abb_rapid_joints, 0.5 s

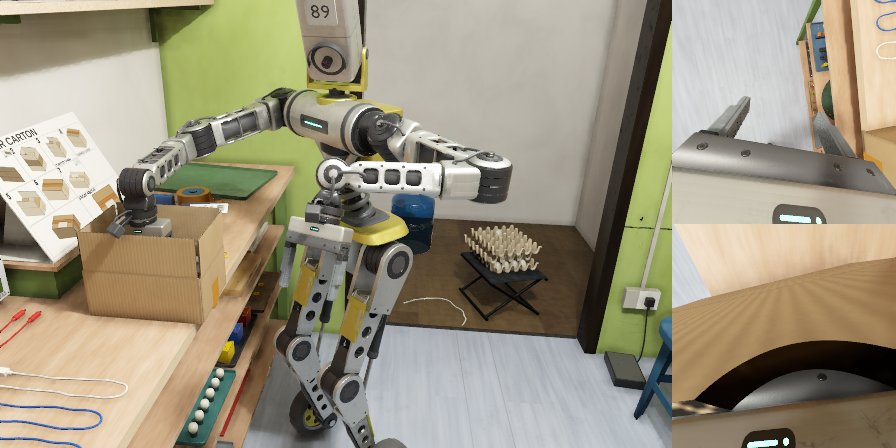R joints 80 -2 -85 42 80 -86 -3, 563 -8 91, 0 0 -100, 73 -69 0, 54. L joints 45 86 -45 124 67 -80 63, 407 398 179, 38 17 -91, 42 -91 1, 90. Torso joints 438. Base. Camera 917 1138 675, -57 -73 -38, -79 61 1
T_ROB_R: MoveAbsJ [80.3,-1.8,-85.3,42.0,79.9,-86.2,-2.9], vmax, fine, tool0;
T_ROB_R: g_MoveTo 53.8;
T_ROB_L: MoveAbsJ [45.5,86.3,-44.6,123.9,66.6,-80.0,62.9], vmax, fine, tool0;
T_ROB_L: g_MoveTo 90.0;
Set_torso [437.7];
Set_base [0.0,0.0,0.0];

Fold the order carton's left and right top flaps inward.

T_ROB_R: MoveAbsJ [82.0,-1.2,-84.3,43.6,80.4,-88.4,-2.1], vmax, fine, tool0;
T_ROB_R: g_MoveTo 61.7;
T_ROB_L: MoveAbsJ [45.4,86.4,-44.6,124.0,66.6,-80.0,63.0], vmax, fine, tool0;
